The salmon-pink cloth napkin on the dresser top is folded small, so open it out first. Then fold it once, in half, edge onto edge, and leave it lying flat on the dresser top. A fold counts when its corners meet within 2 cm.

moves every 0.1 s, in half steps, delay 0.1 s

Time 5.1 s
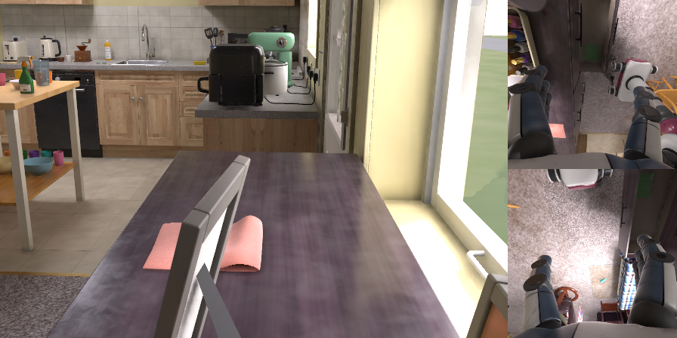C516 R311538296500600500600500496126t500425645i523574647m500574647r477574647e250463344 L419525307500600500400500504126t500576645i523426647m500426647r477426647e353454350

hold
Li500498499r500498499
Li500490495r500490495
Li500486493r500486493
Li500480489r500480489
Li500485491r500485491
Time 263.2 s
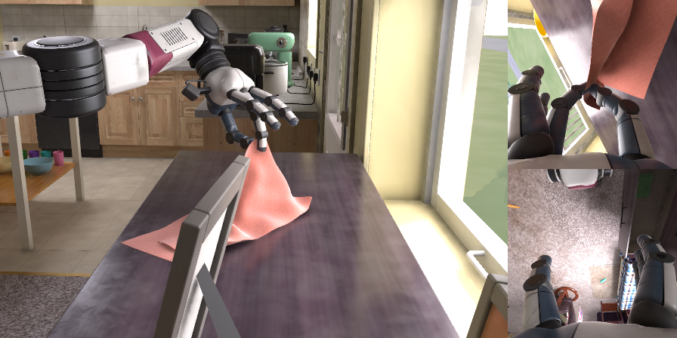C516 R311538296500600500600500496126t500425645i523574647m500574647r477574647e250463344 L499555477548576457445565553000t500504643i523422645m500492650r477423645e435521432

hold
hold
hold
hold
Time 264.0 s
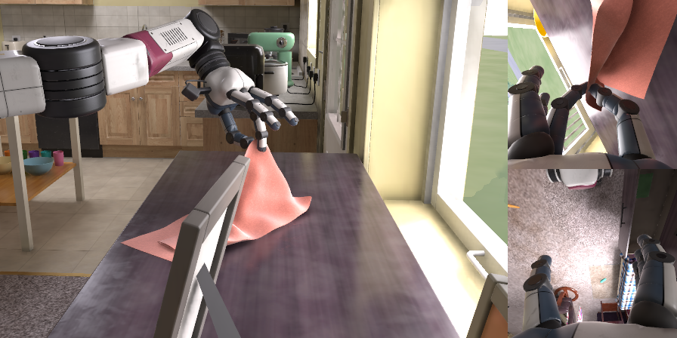C516 R311538296500600500600500496126t500425645i523574647m500574647r477574647e250463344 L499555477548576457445565553000t500504643i523422645m500492650r477423645e435521432

hold
hold
hold
hold
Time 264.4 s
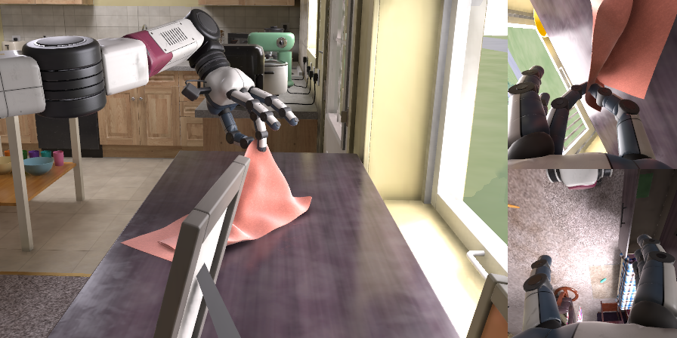C516 R311538296500600500600500496126t500425645i523574647m500574647r477574647e250463344 L499555477548576457445565553000t500504643i523422645m500492650r477423645e435521432

hold
hold
hold
hold
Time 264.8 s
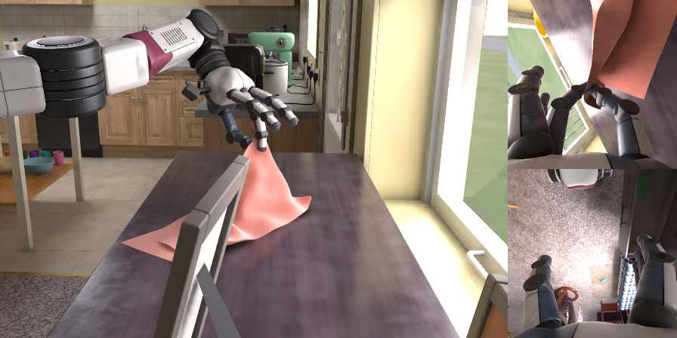C516 R311538296500600500600500496126t500425645i523574647m500574647r477574647e250463344 L499555477548576457445565553000t500504643i523422645m500492650r477423645e435521432

hold
hold
hold
hold
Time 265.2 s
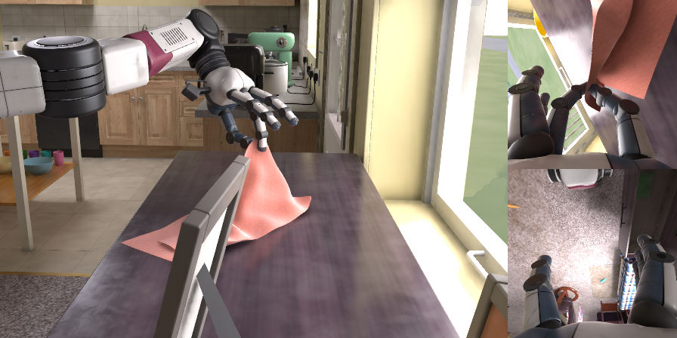C516 R311538296500600500600500496126t500425645i523574647m500574647r477574647e250463344 L499555477548576457445565553000t500504643i523422645m500492650r477423645e435521432

hold
hold
hold
hold
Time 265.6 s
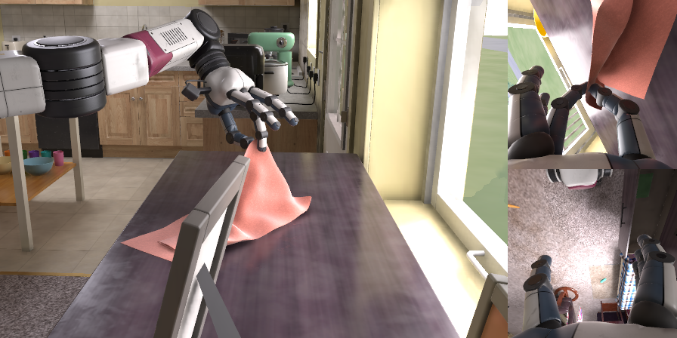C516 R311538296500600500600500496126t500425645i523574647m500574647r477574647e250463344 L499555477548576457445565553000t500504643i523422645m500492650r477423645e435521432

hold
hold
hold
hold
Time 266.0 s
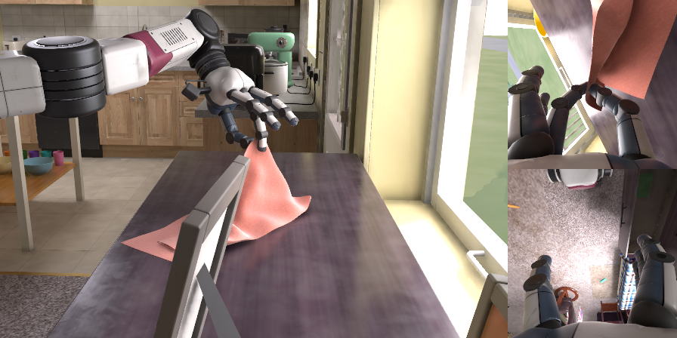C516 R311538296500600500600500496126t500425645i523574647m500574647r477574647e250463344 L499555477548576457445565553000t500504643i523422645m500492650r477423645e435521432

hold
hold
hold
hold
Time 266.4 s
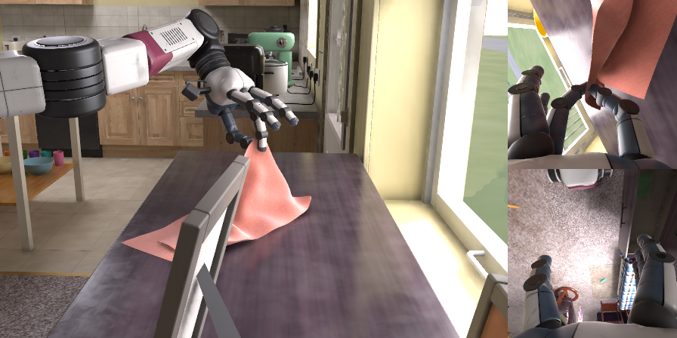C516 R311538296500600500600500496126t500425645i523574647m500574647r477574647e250463344 L499555477548576457445565553000t500504643i523422645m500492650r477423645e435521432

hold
hold
hold
hold
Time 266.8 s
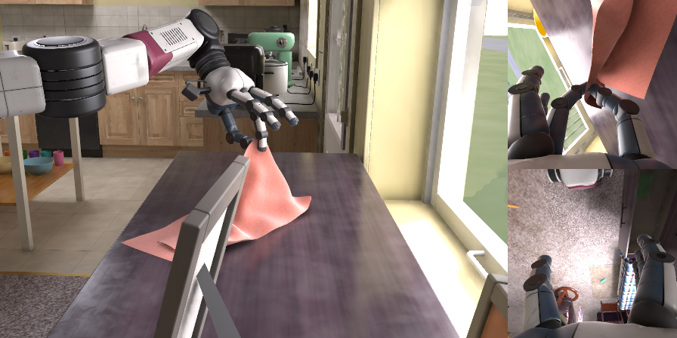C516 R311538296500600500600500496126t500425645i523574647m500574647r477574647e250463344 L499555477548576457445565553000t500504643i523422645m500492650r477423645e435521432

hold
hold
hold
hold
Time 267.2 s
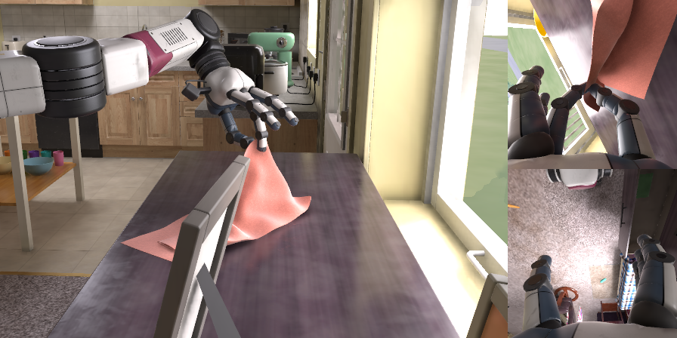C516 R311538296500600500600500496126t500425645i523574647m500574647r477574647e250463344 L499555477548576457445565553000t500504643i523422645m500492650r477423645e435521432

hold
hold
hold
hold
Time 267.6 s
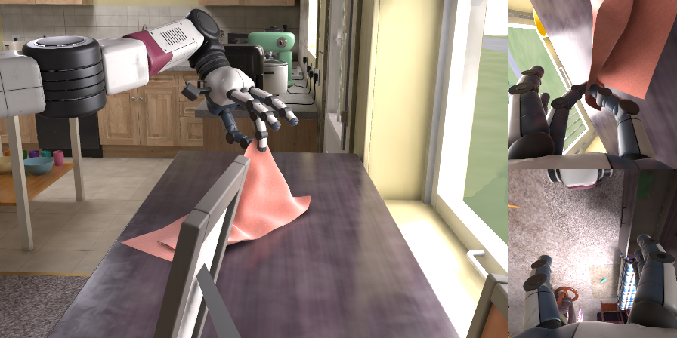C516 R311538296500600500600500496126t500425645i523574647m500574647r477574647e250463344 L499555477548576457445565553000t500504643i523422645m500492650r477423645e435521432

hold
hold
hold
hold
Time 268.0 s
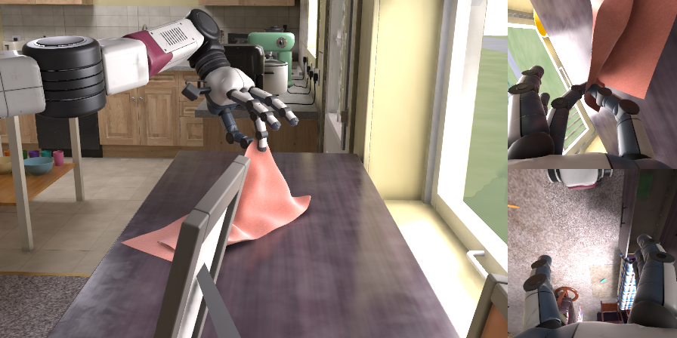C516 R311538296500600500600500496126t500425645i523574647m500574647r477574647e250463344 L499555477548576457445565553000t500504643i523422645m500492650r477423645e435521432

hold
hold
hold
hold
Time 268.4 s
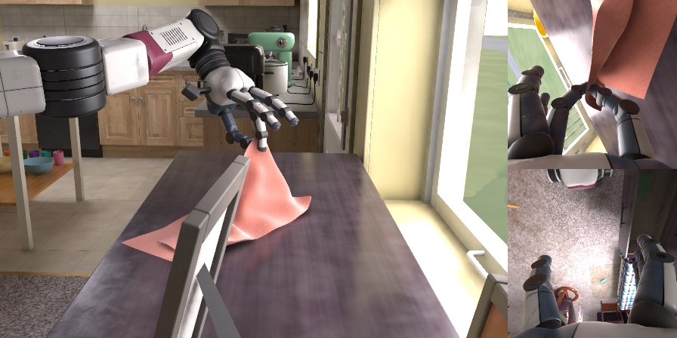C516 R311538296500600500600500496126t500425645i523574647m500574647r477574647e250463344 L499555477548576457445565553000t500504643i523422645m500492650r477423645e435521432

hold
hold
hold
hold
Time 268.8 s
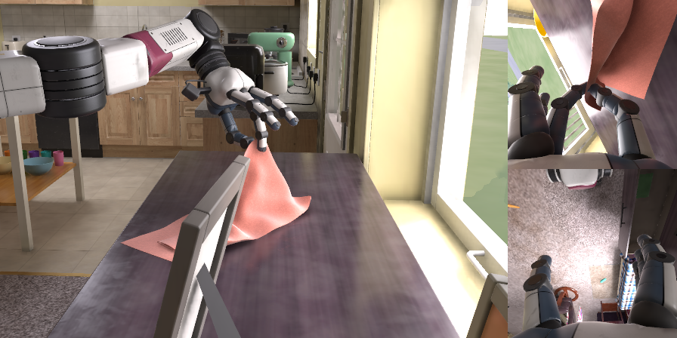C516 R311538296500600500600500496126t500425645i523574647m500574647r477574647e250463344 L499555477548576457445565553000t500504643i523422645m500492650r477423645e435521432

hold
hold
hold
hold
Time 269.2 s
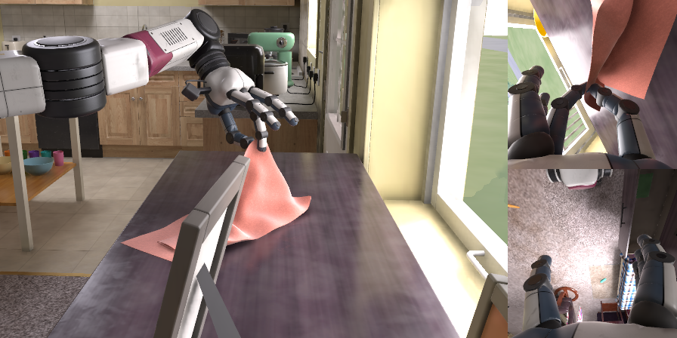C516 R311538296500600500600500496126t500425645i523574647m500574647r477574647e250463344 L499555477548576457445565553000t500504643i523422645m500492650r477423645e435521432

hold
hold
hold
hold
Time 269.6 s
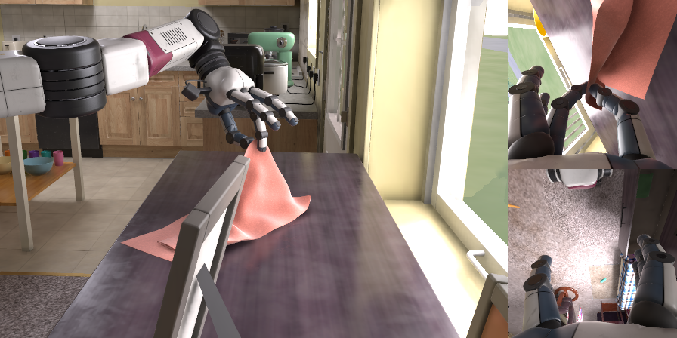C516 R311538296500600500600500496126t500425645i523574647m500574647r477574647e250463344 L499555477548576457445565553000t500504643i523422645m500492650r477423645e435521432

hold
hold
hold
hold
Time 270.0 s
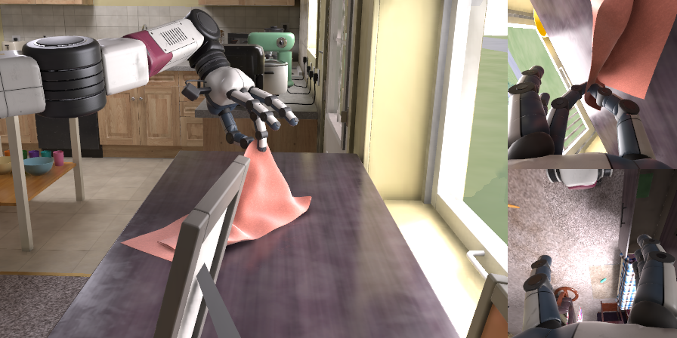C516 R311538296500600500600500496126t500425645i523574647m500574647r477574647e250463344 L499555477548576457445565553000t500504643i523422645m500492650r477423645e435521432

hold
hold
hold
hold
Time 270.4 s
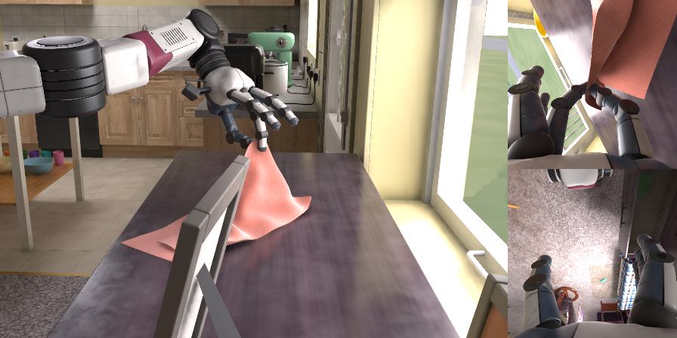C516 R311538296500600500600500496126t500425645i523574647m500574647r477574647e250463344 L499555477548576457445565553000t500504643i523422645m500492650r477423645e435521432

hold
hold
hold
hold
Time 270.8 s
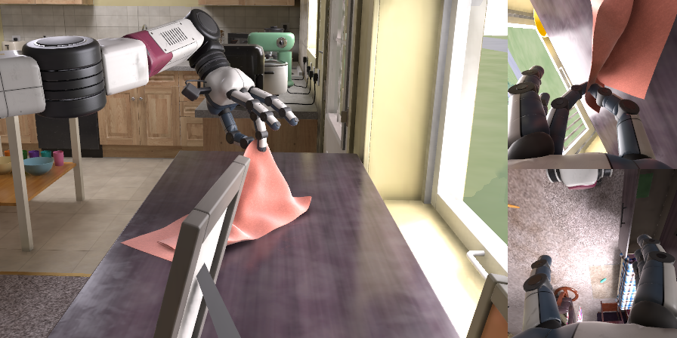C516 R311538296500600500600500496126t500425645i523574647m500574647r477574647e250463344 L499555477548576457445565553000t500504643i523422645m500492650r477423645e435521432

hold
hold
hold
hold
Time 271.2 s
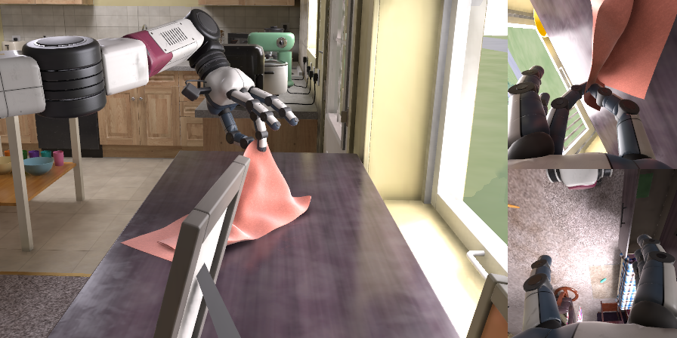C516 R311538296500600500600500496126t500425645i523574647m500574647r477574647e250463344 L499555477548576457445565553000t500504643i523422645m500492650r477423645e435521432

hold
hold
hold
hold
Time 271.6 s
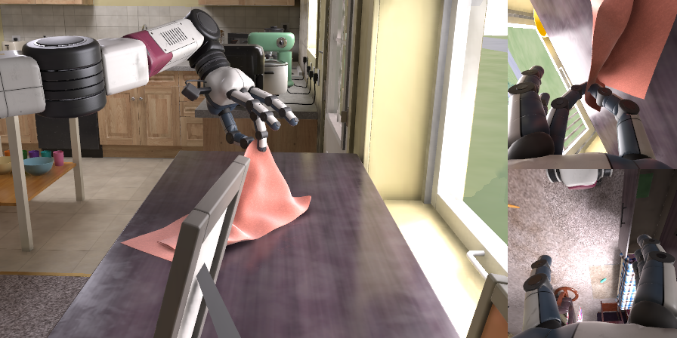C516 R311538296500600500600500496126t500425645i523574647m500574647r477574647e250463344 L499555477548576457445565553000t500504643i523422645m500492650r477423645e435521432

hold
hold
hold
hold
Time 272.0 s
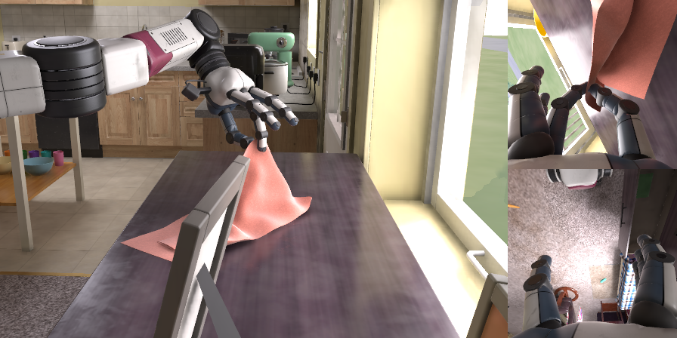C516 R311538296500600500600500496126t500425645i523574647m500574647r477574647e250463344 L499555477548576457445565553000t500504643i523422645m500492650r477423645e435521432

hold
hold
hold
hold
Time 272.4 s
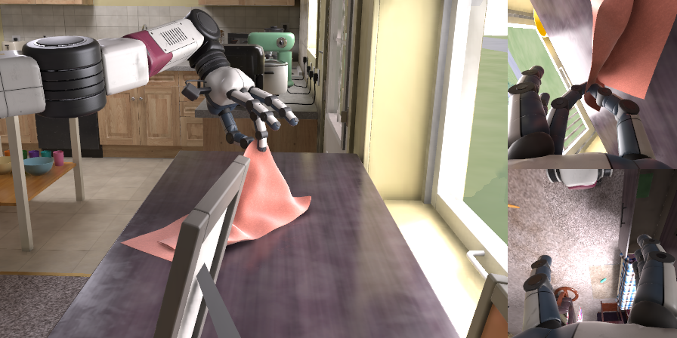C516 R311538296500600500600500496126t500425645i523574647m500574647r477574647e250463344 L499555477548576457445565553000t500504643i523422645m500492650r477423645e435521432

hold
hold
hold
hold
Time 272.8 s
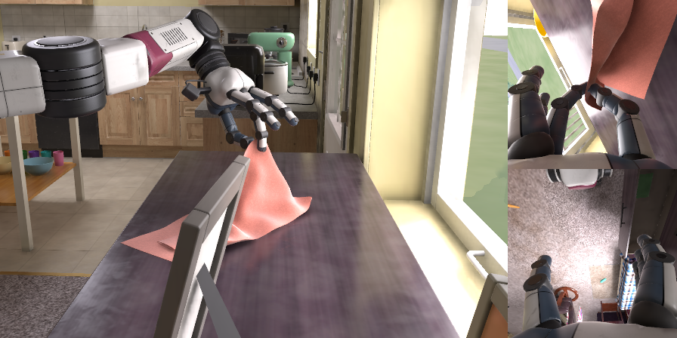C516 R311538296500600500600500496126t500425645i523574647m500574647r477574647e250463344 L499555477548576457445565553000t500504643i523422645m500492650r477423645e435521432

hold
hold
hold
hold
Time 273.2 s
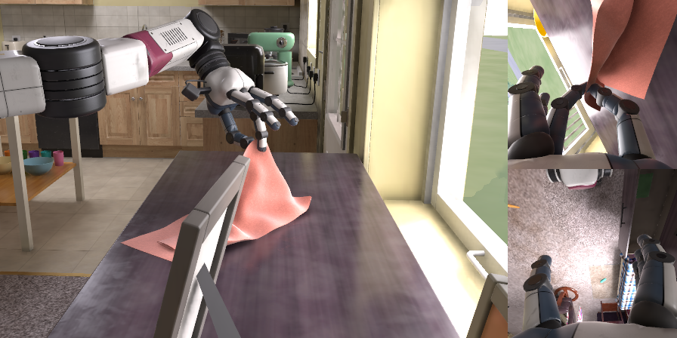C516 R311538296500600500600500496126t500425645i523574647m500574647r477574647e250463344 L499555477548576457445565553000t500504643i523422645m500492650r477423645e435521432

hold
hold
hold
hold
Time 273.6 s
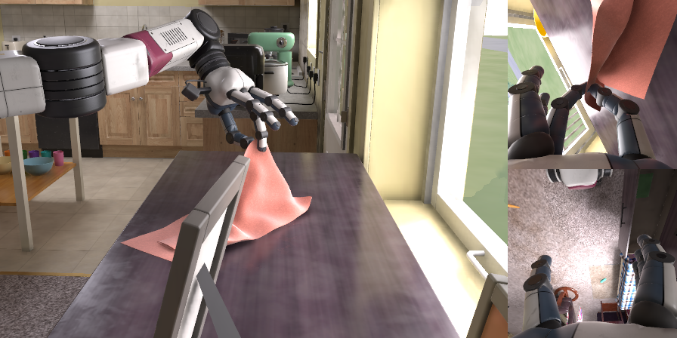C516 R311538296500600500600500496126t500425645i523574647m500574647r477574647e250463344 L499555477548576457445565553000t500504643i523422645m500492650r477423645e435521432

hold
hold
hold
hold
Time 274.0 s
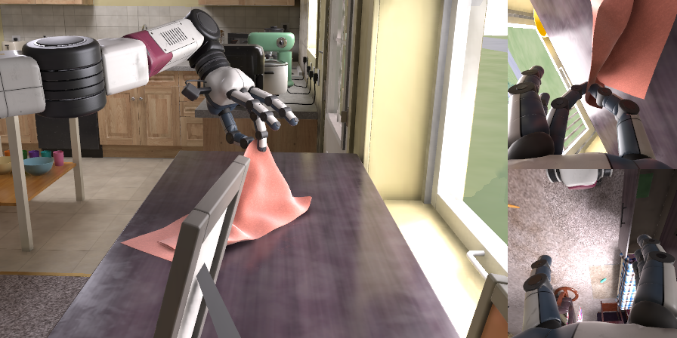C516 R311538296500600500600500496126t500425645i523574647m500574647r477574647e250463344 L499555477548576457445565553000t500504643i523422645m500492650r477423645e435521432

hold
hold
hold
hold
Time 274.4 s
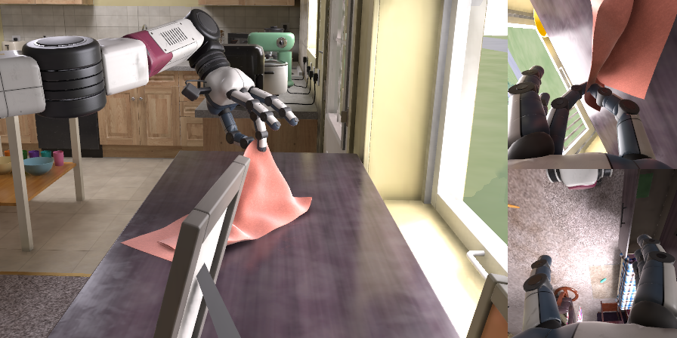C516 R311538296500600500600500496126t500425645i523574647m500574647r477574647e250463344 L499555477548576457445565553000t500504643i523422645m500492650r477423645e435521432

hold
hold
hold
hold
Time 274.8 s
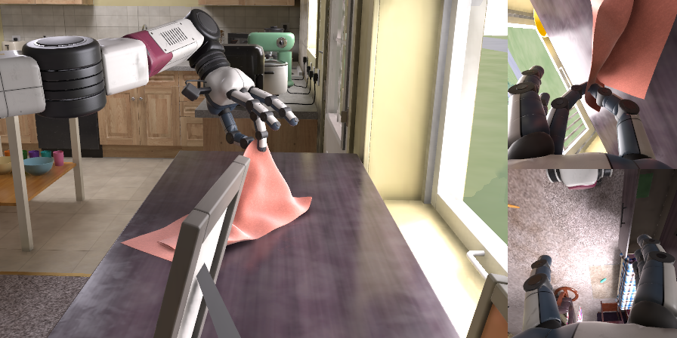C516 R311538296500600500600500496126t500425645i523574647m500574647r477574647e250463344 L499555477548576457445565553000t500504643i523422645m500492650r477423645e435521432

hold
hold
hold
hold
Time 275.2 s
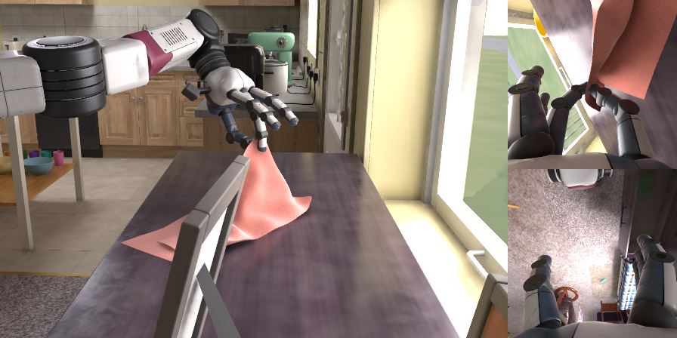C516 R311538296500600500600500496126t500425645i523574647m500574647r477574647e250463344 L499555477548576457445565553000t500504643i523422645m500492650r477423645e435521432

hold
hold
hold
hold
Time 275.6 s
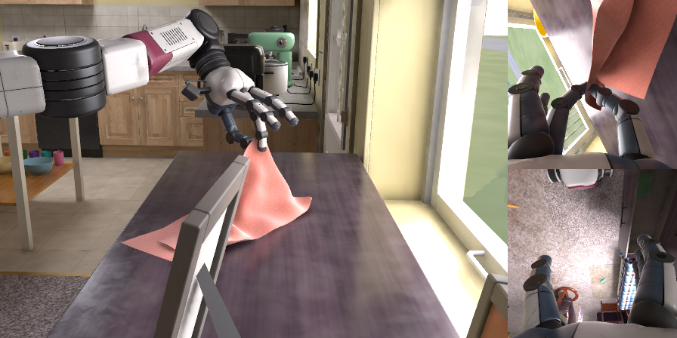C516 R311538296500600500600500496126t500425645i523574647m500574647r477574647e250463344 L499555477548576457445565553000t500504643i523422645m500492650r477423645e435521432

hold
hold
hold
hold
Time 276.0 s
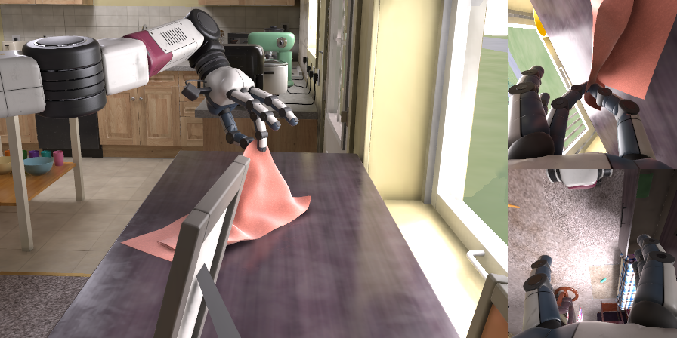C516 R311538296500600500600500496126t500425645i523574647m500574647r477574647e250463344 L499555477548576457445565553000t500504643i523422645m500492650r477423645e435521432

hold
hold
hold
hold
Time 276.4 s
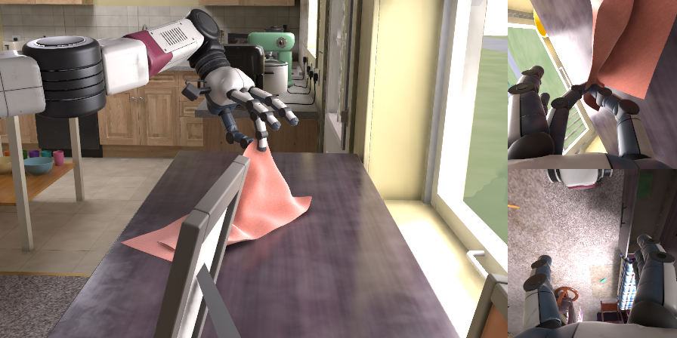C516 R311538296500600500600500496126t500425645i523574647m500574647r477574647e250463344 L499555477548576457445565553000t500504643i523422645m500492650r477423645e435521432

hold
hold
hold
hold
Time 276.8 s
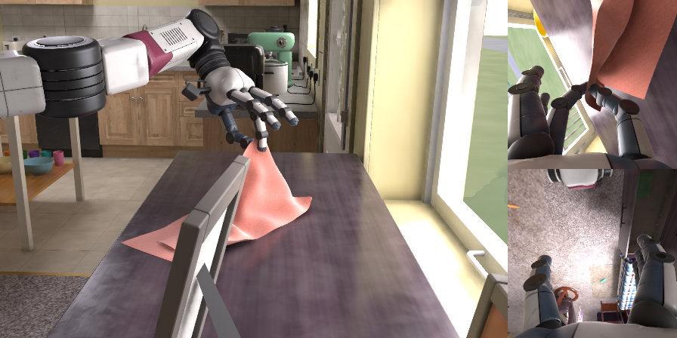C516 R311538296500600500600500496126t500425645i523574647m500574647r477574647e250463344 L499555477548576457445565553000t500504643i523422645m500492650r477423645e435521432

hold
hold
hold
hold
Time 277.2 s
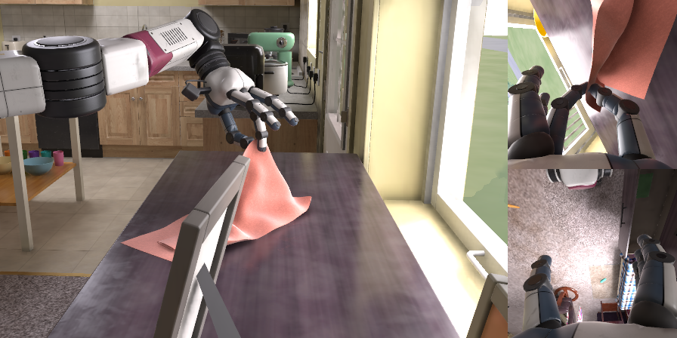C516 R311538296500600500600500496126t500425645i523574647m500574647r477574647e250463344 L499555477548576457445565553000t500504643i523422645m500492650r477423645e435521432

hold
hold
hold
hold
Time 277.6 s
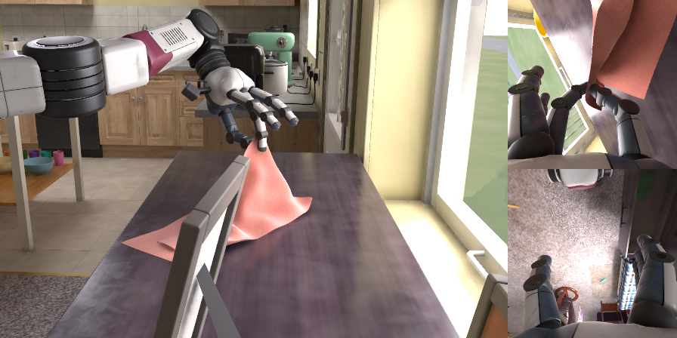C516 R311538296500600500600500496126t500425645i523574647m500574647r477574647e250463344 L499555477548576457445565553000t500504643i523422645m500492650r477423645e435521432

hold
hold
hold
hold
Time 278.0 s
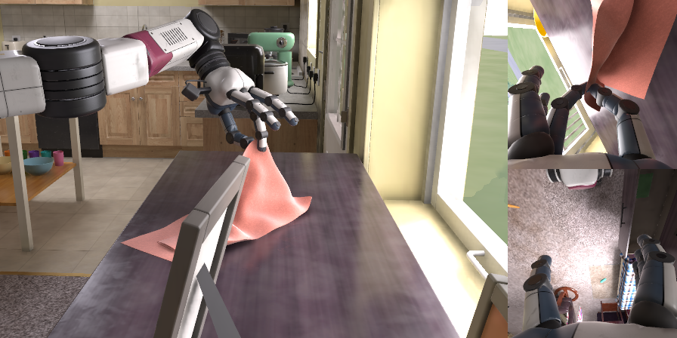C516 R311538296500600500600500496126t500425645i523574647m500574647r477574647e250463344 L499555477548576457445565553000t500504643i523422645m500492650r477423645e435521432

hold
L498504504506506495500
L498508510512512490500
L497512515516516484500
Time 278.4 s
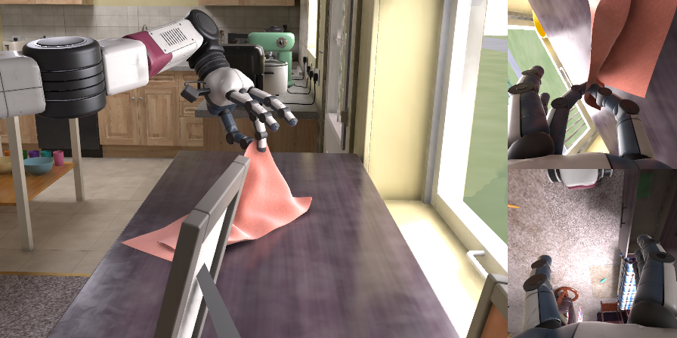C516 R311538296500600500600500496126t500425645i523574647m500574647r477574647e250463344 L499555477549576457448565556000t500504643i523422645m500492650r477423645e435521432

L496514519519518482500
L493518519519518482500
L493520516516518484500
L492522515510514487500
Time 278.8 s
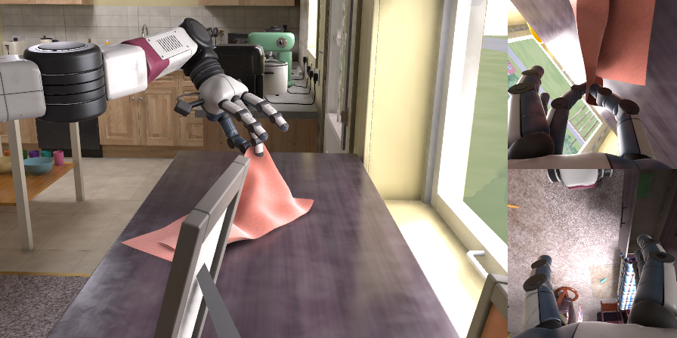C516 R311538296500600500600500496126t500425645i523574647m500574647r477574647e250463344 L498558481553575460464562570000t500504643i523422645m500492650r477423645e435523431

L490522516507510489500
L489524515504508492500
L491524511500506494500
L489524509500504497500
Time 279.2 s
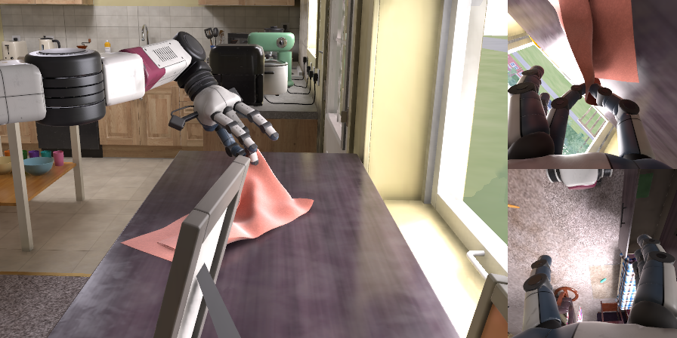C516 R311538296500600500600500496126t500425645i523574647m500574647r477574647e250463344 L496563484556572459475562574000t500504643i523422645m500492650r477423645e435525434

L489526509499504498500
L490526506
L490526503499502498500
L491522502
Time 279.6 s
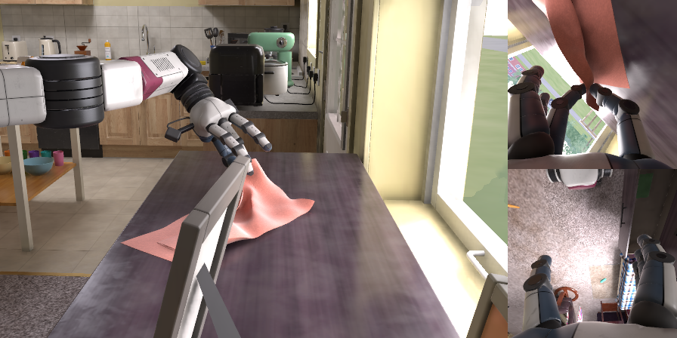C516 R311538296500600500600500496126t500425645i523574647m500574647r477574647e250463344 L494569486556571457477563574000t500504643i523422645m500492650r477423645e433527436

L493518501e501514502
L496514501
L497512500
hold
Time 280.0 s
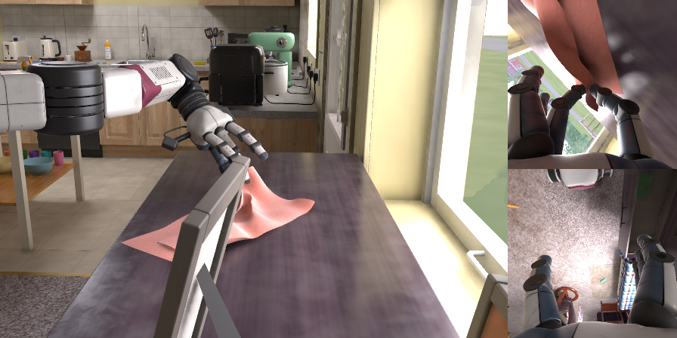C516 R311538296500600500600500496126t500425645i523574647m500574647r477574647e250463344 L493572486556571457478563574000t500504644i523422645m500492650r477423645e433529436

hold
hold
hold
hold
